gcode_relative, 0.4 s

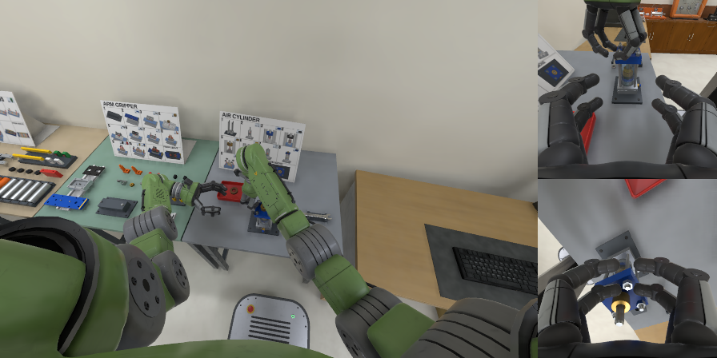R 490 121 150, 0 0 -100, 90 -44 0, 15, tips 18 -16 131, 18 15 131, -18 15 130, -18 -16 130. L 461 259 160, 0 -97 -26, -100 0 0, 72, tips 18 44 147, 18 -44 147, -18 -43 147, -18 44 146. Base. Camera 106 13 843, 58 8 -81, 14 -99 0

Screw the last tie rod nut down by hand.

T1 G91 G1 X0.0 Y0.0 Z0.0 A0.0 B0.0 C0.0 S1.0
T1 M100 (thumb) 0.0 7.5 0.0
T1 M100 (index) 0.0 -8.1 0.1
T1 M100 (middle) 0.0 -3.8 0.1
T1 M100 (ring) 0.0 8.3 0.0
T2 G91 G1 X0.0 Y0.0 Z0.0 A0.0 B0.0 C0.0 S71.9
